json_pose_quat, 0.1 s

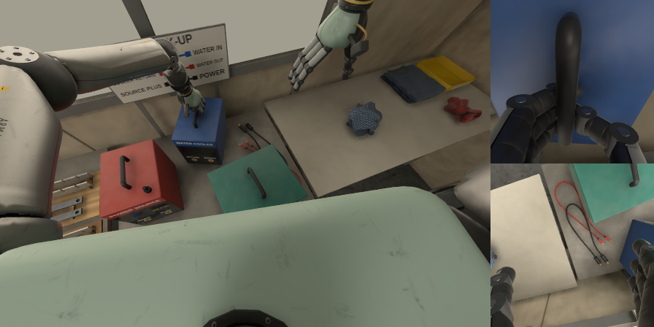R 491 -270 549, 0 0 -100, 0 100 0, 126, tips 0 -75 145, 23 74 147, 0 74 147, -23 74 147. L 710 131 260, 24 -6 -97, 23 97 0, 0, tips 0 0 140, 23 1 141, 0 -9 149, -23 -8 145. Base. Camera 121 -6 842, 43 -7 -90, -15 -99 0
{"right": {"position": [0.491, -0.270, 0.549], "rotation": [0.002, 0.000, -1.000, 0.001], "gripper": 0.126, "thumb": [0.000, -0.075, 0.145], "index": [0.023, 0.074, 0.147], "middle": [0.000, 0.074, 0.147], "ring": [-0.023, 0.074, 0.147]}, "left": {"position": [0.710, 0.131, 0.260], "rotation": [0.124, 0.116, 0.985, -0.015], "gripper": 0.000, "thumb": [0.000, 0.000, 0.140], "index": [0.023, 0.001, 0.141], "middle": [0.000, -0.009, 0.149], "ring": [-0.023, -0.008, 0.145]}, "base": [0.000, 0.000, 0.000]}

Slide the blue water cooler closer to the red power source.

{"right": {"position": [0.490, -0.274, 0.549], "rotation": [0.002, 0.000, -1.000, 0.000]}, "left": {"position": [0.710, 0.133, 0.268], "rotation": [0.131, 0.115, 0.985, -0.015], "gripper": 0.001, "thumb": [0.000, 0.001, 0.140], "index": [0.023, 0.002, 0.141], "middle": [0.000, -0.009, 0.148], "ring": [-0.023, -0.007, 0.145]}, "base": [0.000, 0.000, -0.001]}
